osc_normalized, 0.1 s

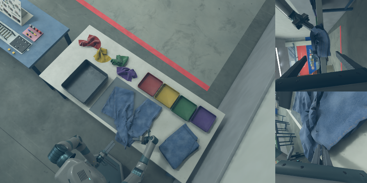R 534 -94 822, -28 61 -74, 31 -67 -67, 8. L 381 56 795, 100 -7 -3, -4 -7 -100, 128. Base. Camera 273 -190 2976, 30 16 -94, 58 -81 5

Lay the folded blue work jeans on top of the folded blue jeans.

[0.000, 0.000, 0.000, 0.000, 0.000, 0.000, 0.85, 0.000, 0.000, 0.000, 0.000, 0.000, 0.000, -1.00, 0.000, 0.000, 0.000]
